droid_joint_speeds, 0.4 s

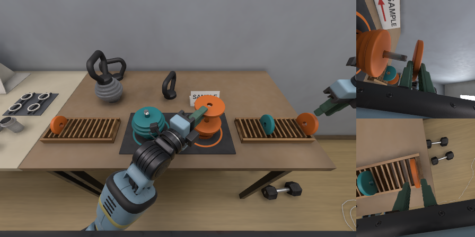R joints 91 68 -46 93 77 -99 18, 527 -483 909, 13 -1 -99, 1 -100 1, 24. L joints 41 1 -38 120 7 -37 92, 507 -76 927, 74 -67 1, 0 1 100, 13. Torso joints 356. Base. Head 0 50. Camera 209 0 1252, 64 0 -77, 0 -100 0

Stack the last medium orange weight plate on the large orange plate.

[-0.17, -0.03, -0.04, -0.05, -0.08, 0.21, -0.02, 0.79, -0.07, 0.02, -0.01, -0.09, 0.00, 0.16, -0.03, 1.00, 0.000, 0.000, 0.000, 0.000, 0.00, 0.00]
